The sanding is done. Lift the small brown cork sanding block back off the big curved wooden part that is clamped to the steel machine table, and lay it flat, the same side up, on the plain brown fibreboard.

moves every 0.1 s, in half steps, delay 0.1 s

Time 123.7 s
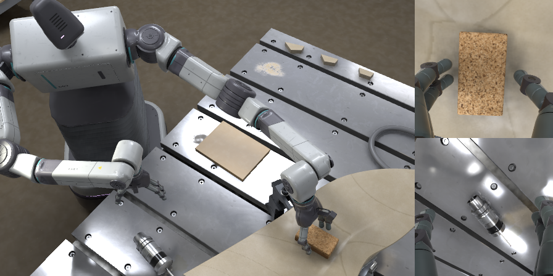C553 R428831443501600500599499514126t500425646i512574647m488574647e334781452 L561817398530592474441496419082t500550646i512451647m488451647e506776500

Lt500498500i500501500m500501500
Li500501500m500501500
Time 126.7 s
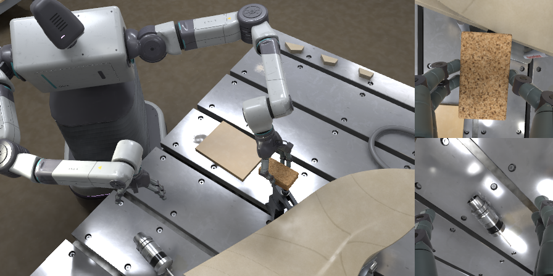C553 R428831443501600500599499514126t500425646i512574647m488574647e334781452 L536806451531592475440498420056t500538645i512465647m488465646e522747561

L451524601502502501500
L455526598502502501500
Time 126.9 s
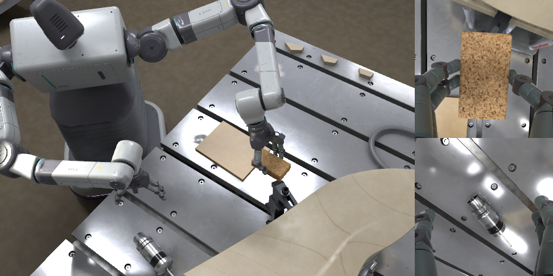C553 R428831443501600500599499514126t500425646i512574647m488574647e334782452 L531809461531592475440498420056t500538645i512465647m488465646e517735569

L458536595
L460546590502502501500
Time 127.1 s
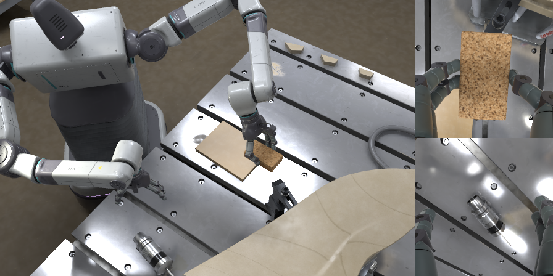C553 R428831443501600500599499514126t500425646i512574647m488574647e334782452 L526812471531592475439499421056t500538645i512465647m488465646e512727576

L462550586
L462552580502502501500
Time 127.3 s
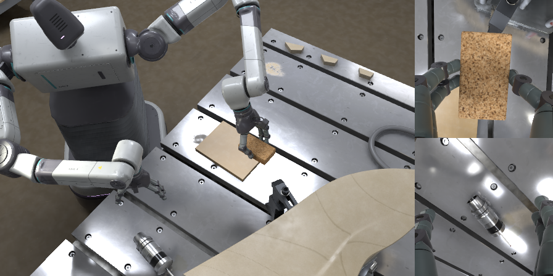C553 R428831443501600500599499514126t500425646i512574647m488574647e334782452 L522817482530592475439499421056t500538645i512465647m488465646e507722582

L463556578e485488516
L464562580e489494511
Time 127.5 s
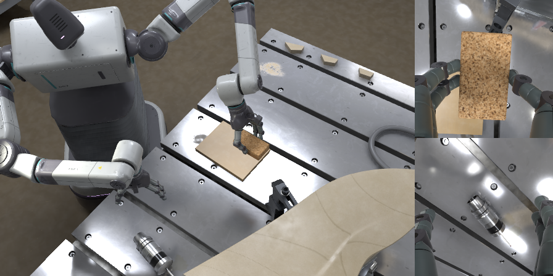C553 R428831443501600500599499514126t500425646i512574647m488574647e334782452 L518823490530592475438499422056t500538645i512465647m488465646e503719585

L465564578502502501500e496496505
L466572579e505506498
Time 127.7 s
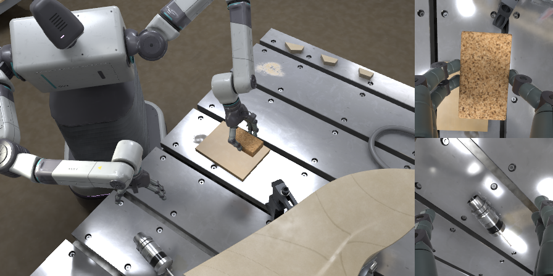C553 R428831443501600500599499514126t500425646i512574647m488574647e334781452 L514831499530592475438499422056t500538645i512465647m488465646e501717588

L470572574503500499500e515518495
L467570567e521532495
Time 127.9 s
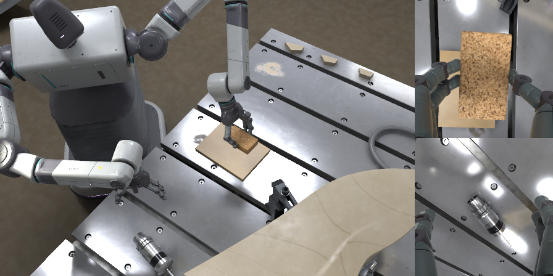C553 R428831443501600500599499514126t500425646i512574647m488574647e334781452 L510839507530592476437499422056t500538645i512465647m488465646e501717588

L470564553e527542498
L475564546
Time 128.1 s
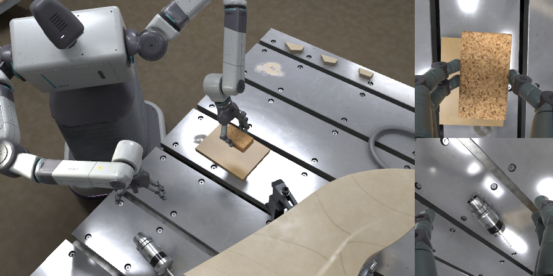C553 R428831443501600500599499514126t500425646i512574647m488574647e334782452 L507847515530592476437500422056t500538645i512465647m488465646e502720588

L481562538
L486556525
